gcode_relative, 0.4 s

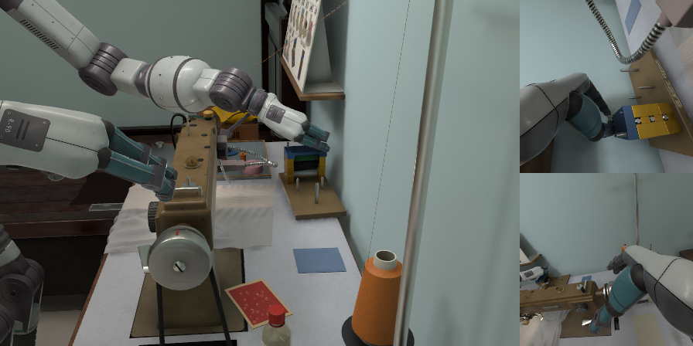R 552 -453 305, 12 70 -71, 98 -18 0, 119, tips 21 -14 152, 30 130 154, 6 130 155. L 861 126 118, 73 37 -57, -51 85 -11, 10, tips 20 -31 153, 25 -69 155, 9 -54 92. Base. Camera 751 -983 547, -3 91 -41, 100 3 -2

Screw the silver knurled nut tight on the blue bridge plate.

T2 G91 G1 X0.0 Y0.0 Z0.0 A0.0 B0.0 C0.0 S0.0
T2 M100 (thumb) 0.7 -7.7 -1.3
T2 M100 (index) 1.4 7.8 -2.7
T2 M100 (middle) 0.0 -0.1 -5.3
